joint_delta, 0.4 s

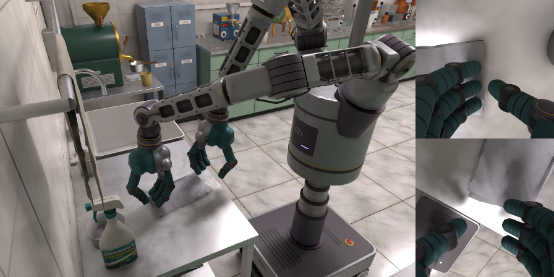R joints -47 64 -43 114 47 22 32, 595 -47 938, 6 -4 -100, 56 -83 7, 62, tips 0 -47 232, 37 44 234, 0 44 235, -37 43 235. L joints 6 82 39 59 -73 63 -130, 871 -23 909, 9 1 -100, 99 7 9, 10, tips 0 21 232, 37 -18 234, 0 -18 235, -37 -17 235. Torso joints 256. Camera 1034 856 1695, -36 -78 -52, -91 42 0

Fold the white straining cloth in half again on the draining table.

R517477550523445429385501t500501500i500499500m500501499r500499500 L500500500500500500500499t500499500i500500500m500500500r500500500
